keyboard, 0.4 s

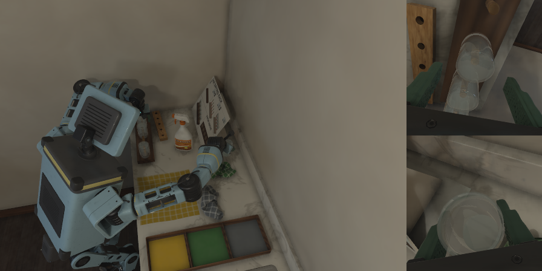R 152 1271 1167, 39 73 57, 77 8 -63, 57. L -360 1234 1333, -5 99 14, -96 -1 -26, 80. Base. Camera 1396, 1 71 70, 100 -1 0

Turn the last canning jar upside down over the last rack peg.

R> a40 r44 s27 i4 e5 j11 x5 L> d11 r14 s28 k12 q8 l2
